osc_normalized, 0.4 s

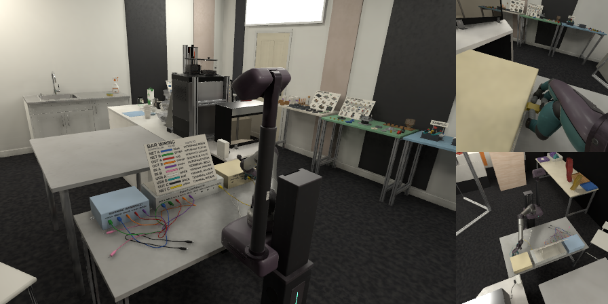R 673 -479 38, 46 -6 -89, -3 -100 5, 4, tips 15 33 107, 19 59 109, 7 45 62, -10 43 56, -22 42 51. Base. Camera -656 796 901, 73 -59 -34, -62 -78 4

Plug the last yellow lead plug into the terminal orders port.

[-0.017, 0.002, 0.020, 0.003, 0.002, -0.007, 1.00, -0.004, -0.017, 0.013, -0.005, 0.016, 0.012, 0.000, 0.000, 0.000, 0.000, 0.000, 0.000, 0.000, 0.000, 0.000, 0.000, 0.000, 0.000]
